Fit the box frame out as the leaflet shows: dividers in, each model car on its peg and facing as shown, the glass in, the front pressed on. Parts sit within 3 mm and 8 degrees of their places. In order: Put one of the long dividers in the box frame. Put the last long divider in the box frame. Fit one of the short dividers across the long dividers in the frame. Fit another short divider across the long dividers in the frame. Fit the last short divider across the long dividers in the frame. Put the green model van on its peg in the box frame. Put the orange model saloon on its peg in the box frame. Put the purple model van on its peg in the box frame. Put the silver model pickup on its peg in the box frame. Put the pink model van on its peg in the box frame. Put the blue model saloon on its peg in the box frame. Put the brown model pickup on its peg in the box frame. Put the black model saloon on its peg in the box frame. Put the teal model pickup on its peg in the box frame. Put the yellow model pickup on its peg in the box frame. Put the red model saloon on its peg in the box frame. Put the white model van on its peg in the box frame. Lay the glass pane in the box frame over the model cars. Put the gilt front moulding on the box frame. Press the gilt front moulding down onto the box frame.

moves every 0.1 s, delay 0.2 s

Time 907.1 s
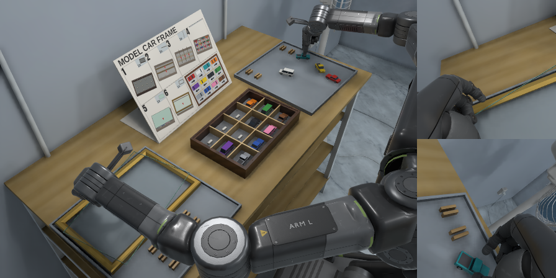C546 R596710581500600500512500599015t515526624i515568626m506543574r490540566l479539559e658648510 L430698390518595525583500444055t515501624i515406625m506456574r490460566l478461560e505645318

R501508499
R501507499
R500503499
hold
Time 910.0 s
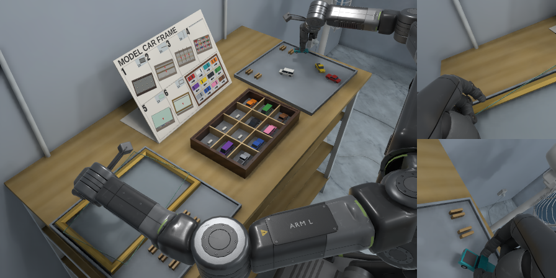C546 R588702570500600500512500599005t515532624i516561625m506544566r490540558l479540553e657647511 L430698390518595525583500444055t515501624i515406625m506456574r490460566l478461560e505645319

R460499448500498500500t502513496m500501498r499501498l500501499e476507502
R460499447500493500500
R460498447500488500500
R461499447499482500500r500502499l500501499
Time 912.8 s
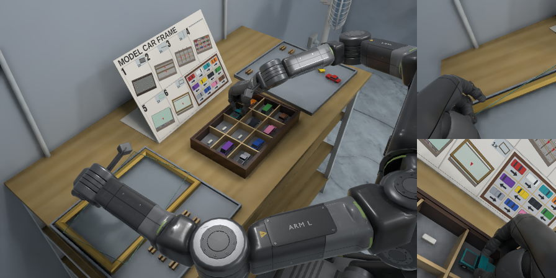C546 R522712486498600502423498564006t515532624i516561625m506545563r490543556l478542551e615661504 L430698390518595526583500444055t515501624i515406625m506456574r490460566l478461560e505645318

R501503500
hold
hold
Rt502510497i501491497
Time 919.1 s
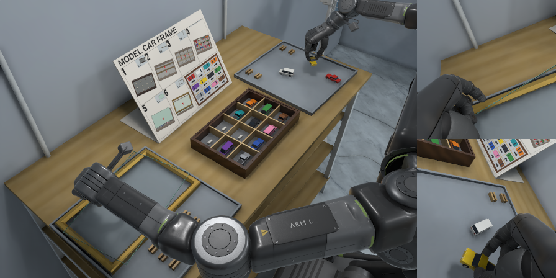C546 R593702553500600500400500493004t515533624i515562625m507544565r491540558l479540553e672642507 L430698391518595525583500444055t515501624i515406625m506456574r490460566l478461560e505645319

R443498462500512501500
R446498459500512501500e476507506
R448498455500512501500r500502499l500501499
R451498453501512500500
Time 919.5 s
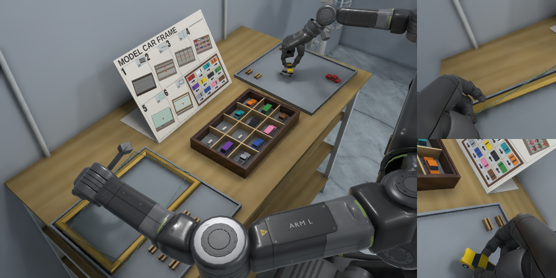C546 R572702541501600500400501507005t515533624i515562625m507544563r490541557l478541552e665645509 L430698391518595525583500444055t515501624i515406625m506456574r490460566l478461560e505645319

R454499450500512500500
R456499448500512500500
R460498445500512501500
R463498442500512501500e456513498
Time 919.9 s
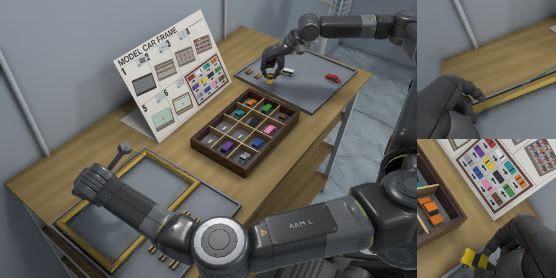C546 R551702523500600500403500523005t515533624i515562625m507545563r490543556l478542551e653649511 L430698390518595525583500444055t515501624i515406625m506456574r490460566l478461560e505645319

R468498441500513500500e453512496
R471499439500513500500e449513492
R474499438500512500500
R477499436500512500500
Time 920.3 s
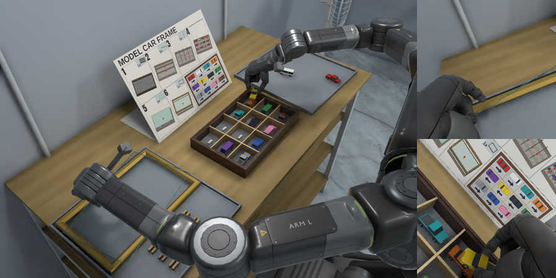C546 R535702497500600500409500541005t515533624i515562625m507545563r490543556l478542551e631656510 L430698390518595526583500444055t515501624i515406625m506456574r490460566l478461560e505645318

R481501436500512500500
R484502438500511500500
R489503450500508500500e459510477
R494502466500506500500e472505483
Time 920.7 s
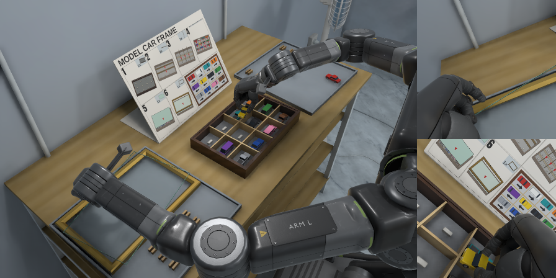C546 R525702472500600500417500556005t515533624i515562625m507545563r490543556l478542551e610662501 L430698390518595526583500444055t515501624i515406625m506456574r490460566l478461560e505645318

R498501484
hold
hold
hold
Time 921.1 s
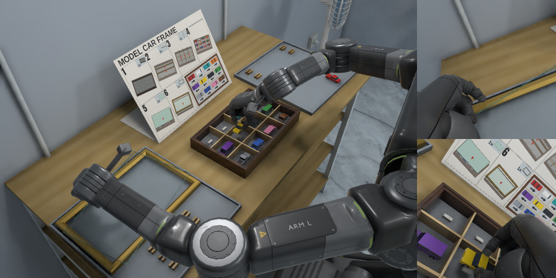C546 R523703460500600500421500562005t515533624i515562625m507545563r490543556l478542551e602664497 L430698390518595526583500444055t515501624i515406625m506456574r490460566l478461560e505645318

hold
hold
hold
R502500501
R502500502
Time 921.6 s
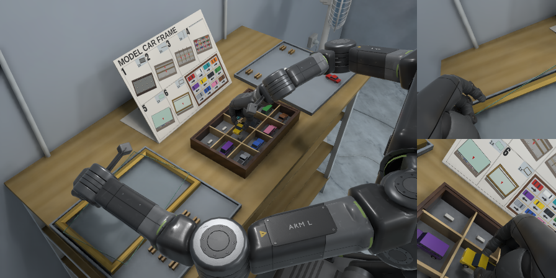C546 R523704460500600500421500561005t515533624i515562625m507545563r490543556l478542551e602664497 L430698390518595526583500444055t515501624i515406625m506456574r490460566l478461560e505645318

hold
hold
hold
R502505500501501501500
R502511500501501502500
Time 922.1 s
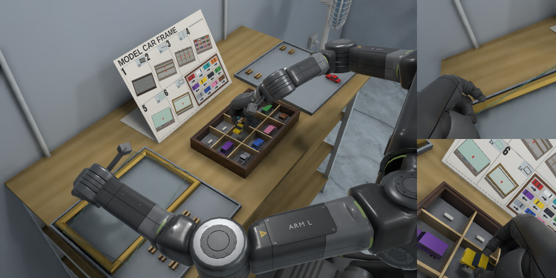C546 R523704460500600500421500561005t515533624i515562625m507545563r490543556l478542551e603664497 L430698390518595526583500444055t515501624i515406625m506456574r490460566l478461560e505645318

R502515499501501502500
R502515500
R502514500
R501511501
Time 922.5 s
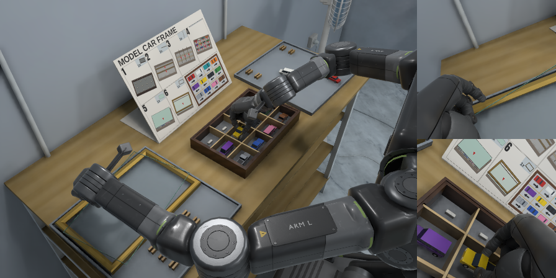C546 R523708460498600501422498562005t515533624i515562625m507545563r490543556l478542551e603666496 L430698390518595526583500444055t515501624i515406625m506456574r490460566l478461560e505645318

R501508501
R501505500
R501502500
R501500500
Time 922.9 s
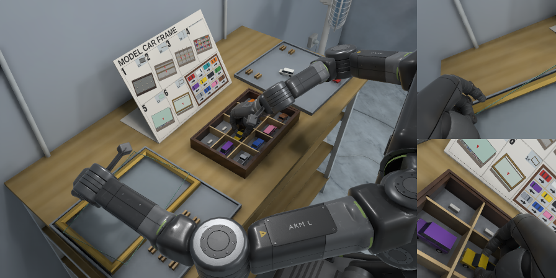C546 R523713460498600501422498562005t515533624i515562625m507545563r490543556l478542551e604669496 L430698390518595526583500444055t515501624i515406625m506456574r490460566l478461560e505645318

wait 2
Rt501507498i501493498
R501500500t501500500i500499500
Rt500499500i500501500
R501499500t500499500i500502500
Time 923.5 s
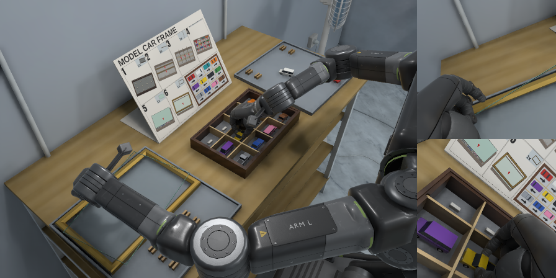C546 R523714460498600501422498562005t515533624i515563625m507545563r490543556l478542551e604669496 L430698390518595526583500444055t515501624i515406625m506456574r490460566l478461560e505645318

Rt500498500i500502500
R501497500t500497500i500503500
R501491500t500496500i500504500
R501484501t500495500i500505500
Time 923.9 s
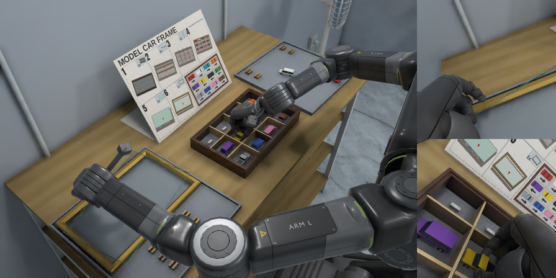C546 R523714460498600501422498562007t515532624i515564625m507545563r490543556l478542551e604669496 L430698390518595526583500444055t515501624i515406625m506456574r490460566l478461560e505645318

R502476504500499500500t500496500i500502500m500500501r500499501l500500501e498486506
R505473509500497500500m500499505r500498504l500498504
R510478524500492500500m500500506l500499503
R516487540500487500500m499500506r500499506l500499504
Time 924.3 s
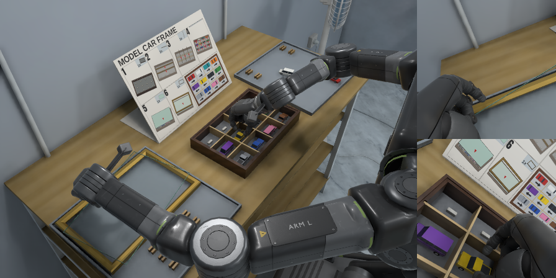C546 R523707461498600501421498562014t515527624i515568625m507545564r490542556l478542551e604665498 L430698390518595526583500444055t515501624i515406625m506456574r490460566l478461560e505645318

R522493554500483500500m499500506r500499505
R527497558499481500500m500499504r500499504l501498504
R531499558499481499500m500499503r500500502e562479519
R534499557500480500500m500500502r500500502l501499503
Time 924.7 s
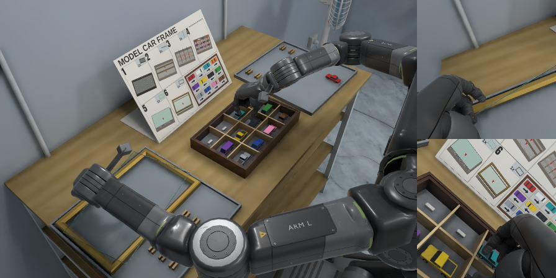C546 R530702477498600501411498546014t515526624i515568625m506544572r490540563l478540556e624659508 L430698390518595526583500444055t515501624i515406625m506456574r490460566l478461560e505645318

R537498555500480500500r500500502
R540499554500480500500
R543499551500480500500
R547499548500480500500
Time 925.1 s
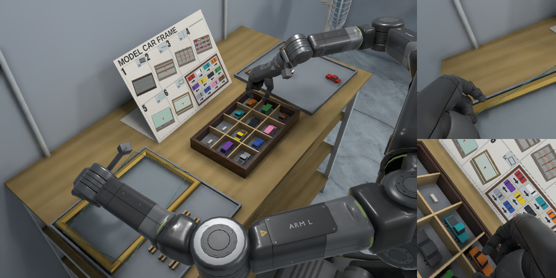C546 R543702500499600500402499520014t515526624i515568625m506543574r490540566l479539559e648650511 L430698390518595526583500444055t515501624i515406625m506456574r490460566l478461560e505645319

R550499544500480500500
R552499541500479500500
R555500537500479500500
R556499533500479500500
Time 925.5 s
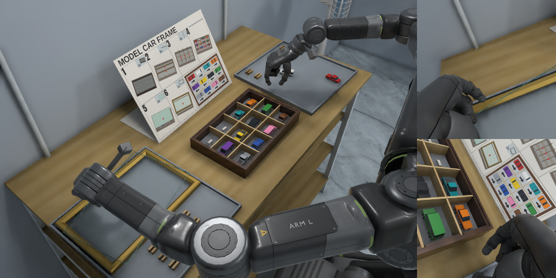C546 R559702517499600500400499497014t515526624i515568625m506543574r490540566l479539559e661646510 L430698390518595526583500444055t515501624i515406625m506456574r490460566l478461560e505645319

R559499529500479499500
R560499525500479499500
R562500522500479499500
R563501519500479500500
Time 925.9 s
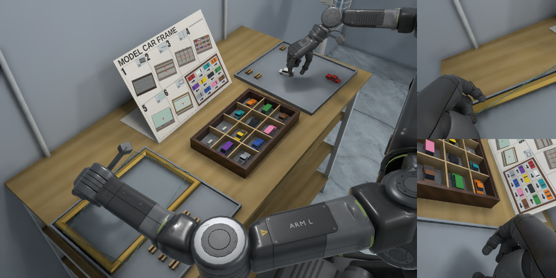C546 R585702532499600500406499465014t515526624i515568625m506543574r490540566l479539559e674640506 L430698390518595525583500444055t515501624i515406625m506456574r490460566l478461560e505645319

R562509515500480500500
R558517511500481499500
R543518506500486499500
R527514503500491499500
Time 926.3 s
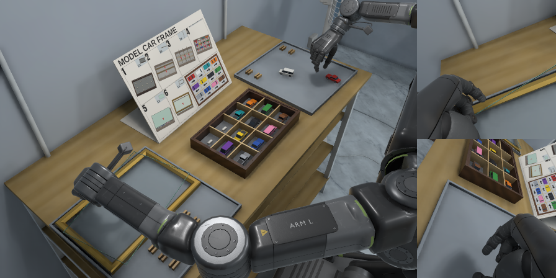C546 R607704539499600500417499444014t515526624i515568625m506543574r490540566l479539559e679638504 L430698390518595525583500444055t515501624i515406625m506456574r490460566l478461560e505645319

R512507501
R504502500
hold
hold
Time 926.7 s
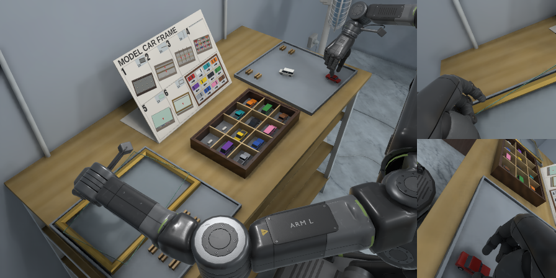C546 R619710542499600500426499433014t515526624i515568625m506543574r490540566l479539559e679638504 L430698391518595525583500444055t515501624i515406625m506456574r490460566l478461560e505645319

hold
hold
R499498498
hold
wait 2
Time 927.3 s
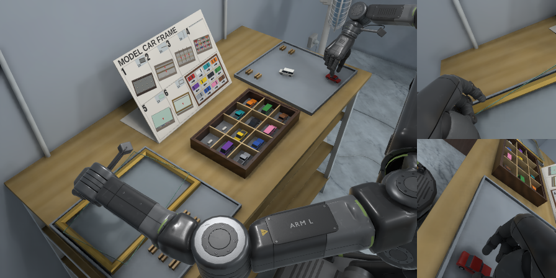C546 R619710541500600500426500433014t515526624i515568625m506543574r490540566l479539559e679638504 L430698391518595525583500444055t515501624i515406625m506456574r490460566l478461560e505645319

R500503498
R500507498
R500509498
R501507499
R501504499
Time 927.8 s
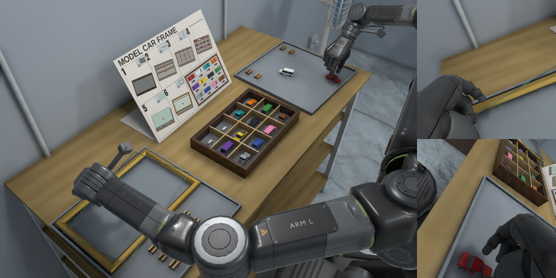C546 R619711541500600500426500433014t515526624i515568625m506543574r490540566l479539559e679638504 L430698390518595525583500444055t515501624i515406625m506456574r490460566l478461560e505645319

hold
hold
R500498499
hold
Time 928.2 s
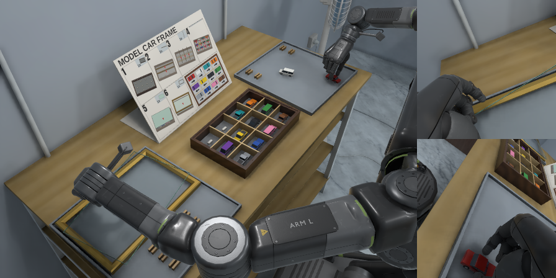C546 R619714541500600500426500433014t515526624i515568625m506543574r490540566l479539559e679639504 L430698391518595525583500444055t515501624i515406625m506456574r490460566l478461560e505645319

Rt501504500i500496500
R500499499
R500500499i500496500
Rt500503500i500496500
R500500499i500496500
R500500499t500498500i500498500
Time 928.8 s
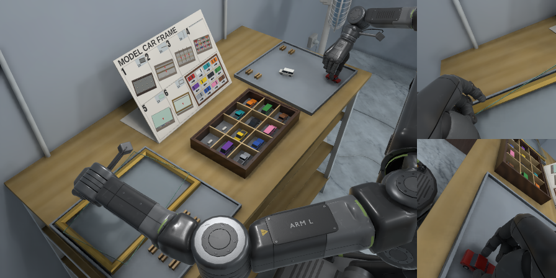C546 R619714541500600500426500433008t515530624i516564625m506543574r490540566l479539559e678639504 L430698391518595525583500444055t515501624i515406625m506456574r490460566l478461560e505645319

Rt500503499i500496499m500500499r500500499
R501499499t501510497i501491497m500500497r500500497l500500498
R501495499t501513496i502487495l501500497
R501489499i502488496m500500497r500500497
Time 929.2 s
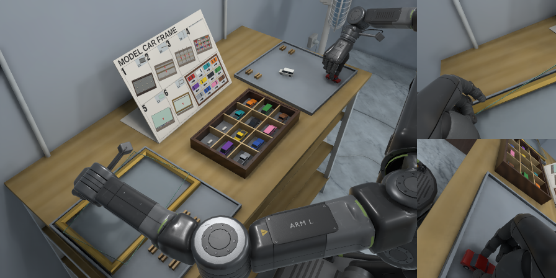C546 R619714541500600500426500433007t515531624i515562625m506543573r490540565l479539559e678639504 L430698390518595525583500444055t515501624i515406625m506456574r490460566l478461560e505645319

R499480499t501513497i502488496m500500497r500500497l501501497
R497472498501501500500m500500497r500500497
R486472493501504500500m500500497r500500497l500500498
R470479486500509500500m500500497r500500497l500500498
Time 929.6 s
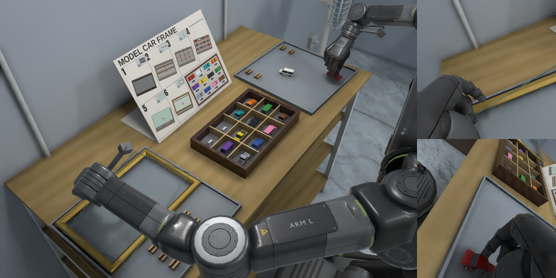C546 R619708541500600500426500433006t515531624i516561625m506544569r490540561l479540555e680637503 L430698391518595525583500444055t515501624i515406625m506456574r490460566l478461560e505645319

R454487480500513500500
R444494476500516500500m500500497r500501498l500501498
R439497472500518501500
R439498470500518501500
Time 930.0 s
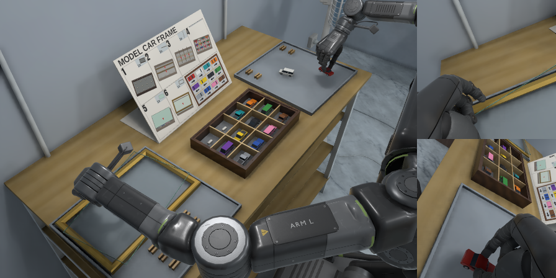C546 R603702534501600500416501446006t515532624i516561625m507544566r490540558l479540553e679637504 L430698390518595525583500444055t515501624i515406625m506456574r490460566l478461560e505645319

R440498468500518501500m500501498r499501499l500501499e480510509
R441498467500518501500
R442498466500518501500
R443499464500518501500r500501499
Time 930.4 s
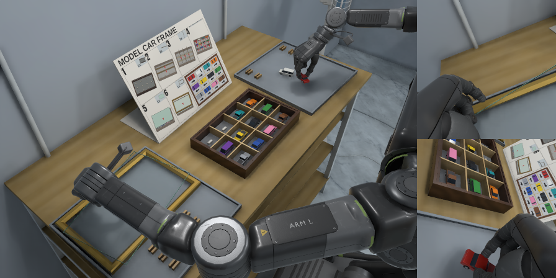C546 R581702524501600500406500465006t515532624i516561625m507544564r490541557l478541552e674640506 L430698391518595525583500444055t515501624i515406625m506456574r490460566l478461560e505645319

R444499462500518500500
R444499460500519500500
R445498460500519501500
R447498460501519501500
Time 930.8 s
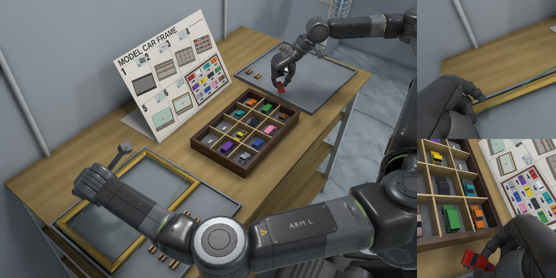C546 R555702508501600500400501492006t515532624i516561625m507545563r490542556l478541551e656648511 L430698390518595525583500444055t515501624i515406625m506456574r490460566l478461560e505645319

R448499458501518501500e442514499
R449499456500518500500
R450498456500518500500
R451498454500519500500
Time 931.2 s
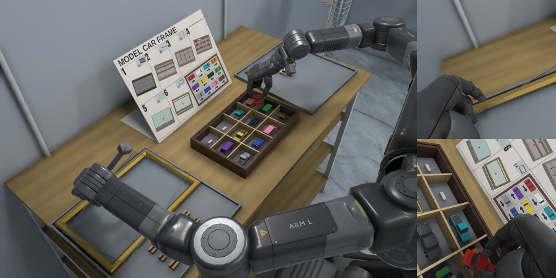C546 R534702491500600500401500517006t515532624i516561625m507545563r490542556l478541551e634654510 L430698390518595525583500444055t515501624i515406625m506456574r490460566l478461560e505645319

R452499453501519501500
R453499452501518501500e431509468
R455500452500518501500e434506463
R457501452500518500500e438504457
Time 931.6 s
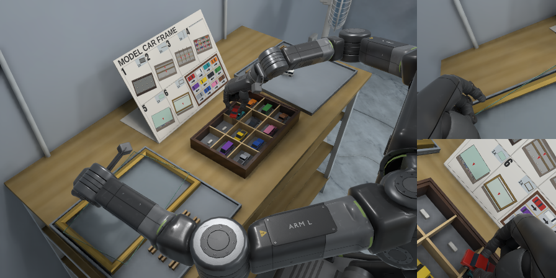C546 R516702475500600500408500539006t515532624i516561625m507545563r490542556l478541551e613659504 L430698390518595525583500444055t515501624i515406625m506456574r490460566l478461560e505645318

R464503456500516500500e448504457
R474503467501511500500
R486502481501507501500
R495500493500503501500
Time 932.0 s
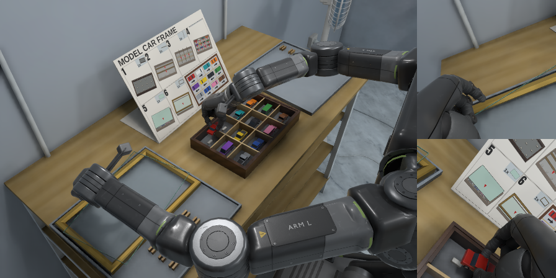C546 R499703456501600500420500560006t515532624i516561625m507545563r490542556l478541551e586661485 L430698390518595526583500444055t515501624i515406625m506456574r490460566l478461560e505645318

hold
hold
hold
hold
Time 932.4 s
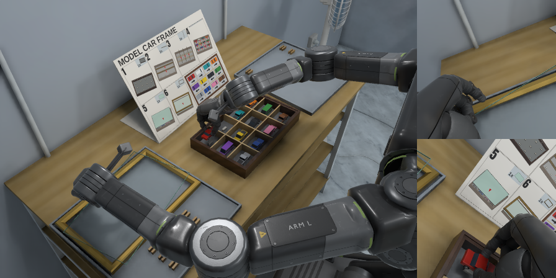C546 R497704454500600500421500562006t515532624i516561625m507545563r490542556l478541551e584661483 L430698390518595526583500444055t515501624i515406625m506456574r490460566l478461560e505645318

hold
R502499501
hold
hold
hold
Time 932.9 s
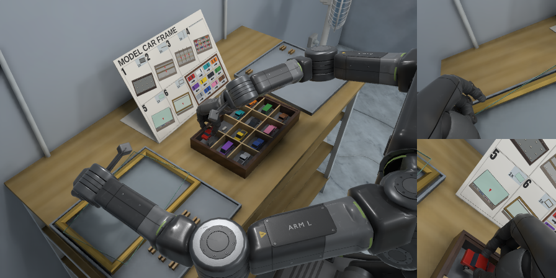C546 R497704454500600500421500562006t515532624i516561625m507545563r490542556l478541551e584661483 L430698390518595526583500444055t515501624i515406625m506456574r490460566l478461560e505645318

R502506502
R502512503
R502517502
R501515501
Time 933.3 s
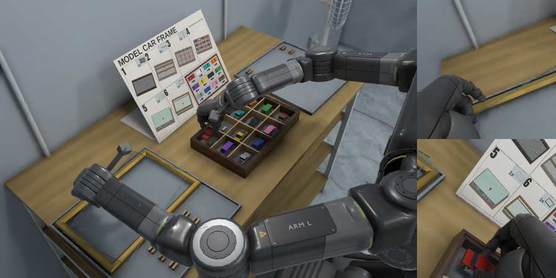C546 R498706455500600500421500562006t515532624i516561625m507545563r490542556l478541551e584662483 L430698390518595526583500444055t515501624i515406625m506456574r490460566l478461560e505645318

R502513500
R502511500
R501508500
R501505500
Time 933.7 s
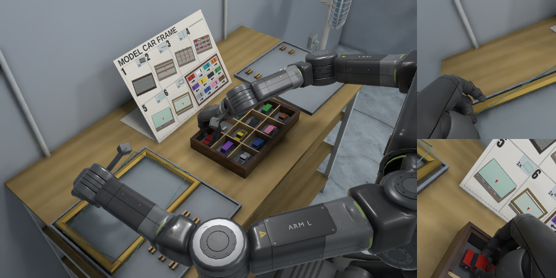C546 R498712455500600500421500562006t515532624i516561625m507545563r490542556l478541551e585665482 L430698390518595526583500444055t515501624i515406625m506456574r490460566l478461560e505645318

hold
Rt501514496i502489497r500501499
R501501501499500500500
hold
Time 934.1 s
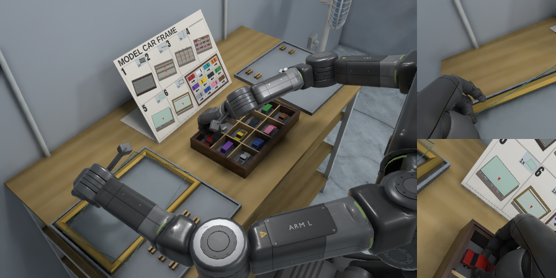C546 R498713455499600500421499562006t515532624i516561625m507545563r490542556l478541551e585666482 L430698390518595526583500444055t515501624i515406625m506456574r490460566l478461560e505645318

hold
R501501501t500507498i500494498
Rt500500499i500500499
Rt500499500i500501500
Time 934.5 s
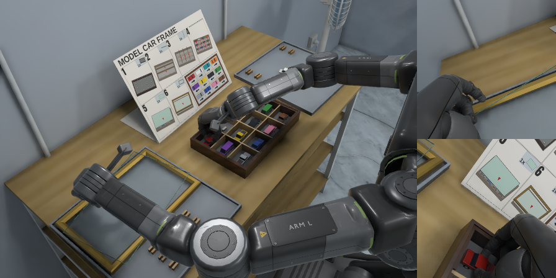C546 R498714455499600500421499562006t515532624i516561625m507545563r490543556l478541551e586666482 L430698390518595526583500444055t515501624i515406625m506456574r490460566l478461560e505645319

Rt500499500i500502500
R501500501t500498500i500503500
R501498501t500497500i500504500
R501493501t500495500i500507500
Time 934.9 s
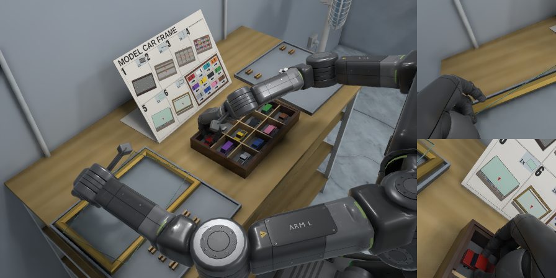C546 R498714455499600500421499562008t515530624i516561625m507545563r490543556l478541551e586666482 L430698390518595526583500444055t515501624i515406625m506456574r490460566l478461560e505645319

R501486501t500494500i500508500
R501476503500499500500i499509501e498486505
R502470508500497499500t500498500m500500501r500499501l500500501
R505474523501491499500t500501500i500500501m500499505r500498504
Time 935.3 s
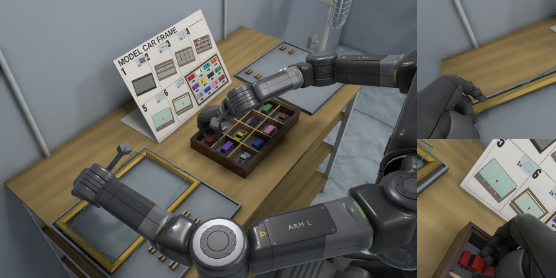C546 R497709455499600500421500561016t515525624i516568625m507545563r490543556l478541551e585664483 L430698390518595526583500444055t515501624i515406625m506456574r490460566l478461560e505645318

R508485539501485499500i500498500m500498507l501498505
R511493554501479499500m500499507r500499507l500499503
R514497560502476499500m500500506l501497504
R518498564502474499500t500500501m500501504r500500504l501498503e540490531
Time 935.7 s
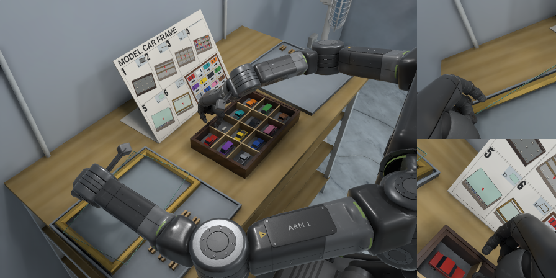C546 R500702468501600501411500546015t515526624i515568625m507543570r490541561l479540555e593659492 L430698390518595526583500444055t515501624i515406625m506456574r490460566l478461560e505645318

R522499562502474500500r500500502l501499503e540489527
R525498561503474500500r500500502
R529498560503474500500m499500501
R533499558502474500500l500501501
